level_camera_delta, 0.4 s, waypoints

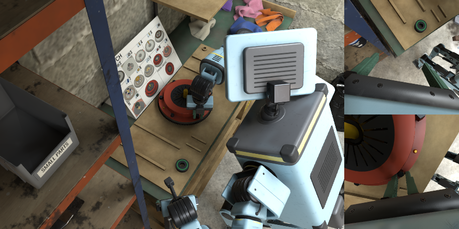R 117 1164 803, 0 100 0, 100 0 -4, 21. L 11 1083 381, -9 88 47, 98 0 19, 110. Base. Camera 1237, 0 82 57, 100 0 0

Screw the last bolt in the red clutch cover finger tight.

R502500500500463500500 L500500500 B500500500
